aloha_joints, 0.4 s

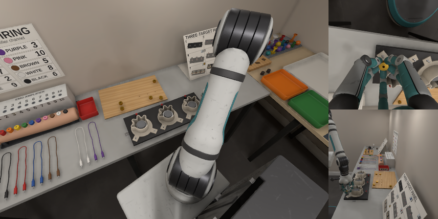R joints 61 31 114 10 36 -102, 318 -406 70, 9 6 -99, 83 55 11, 19, tips 0 -17 147, 17 -5 146, 11 15 147, -10 14 146, -15 -5 146. Torso joints 679. Base. Head -37 54. Camera 0 140 816, 47 -36 -81, -60 -80 0
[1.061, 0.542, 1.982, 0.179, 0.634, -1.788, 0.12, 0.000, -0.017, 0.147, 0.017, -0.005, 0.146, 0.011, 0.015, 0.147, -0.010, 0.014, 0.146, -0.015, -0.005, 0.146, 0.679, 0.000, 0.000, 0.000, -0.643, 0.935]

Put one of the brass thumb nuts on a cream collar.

[1.054, 0.584, 1.975, 0.166, 0.603, -1.774, 0.02, 0.001, -0.005, 0.141, 0.001, 0.001, 0.137, 0.002, -0.001, 0.137, -0.003, 0.002, 0.139, -0.004, 0.000, 0.140, 0.679, 0.000, 0.000, 0.000, -0.640, 0.933]
